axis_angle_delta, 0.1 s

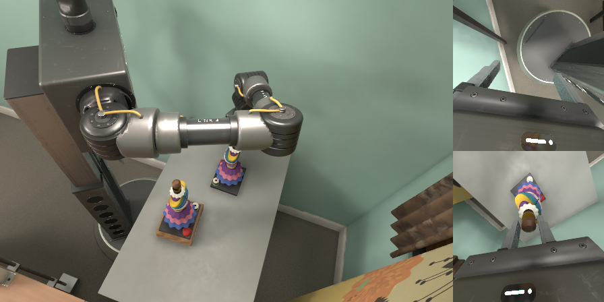R 460 -133 1067, 0 0 -100, -49 87 0, 36. L 45 164 669, 30 -22 -93, -86 -48 -16, 110. Base. Camera 147 -684 1967, 24 48 -84, 95 -31 9

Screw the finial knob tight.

right position: 0.0 0.0 0.0; rotation: 0.09 -0.56 0.82 0.1; gripper: 3.9
left position: 0.0 0.0 0.0
base: 0.0 0.0 0.0
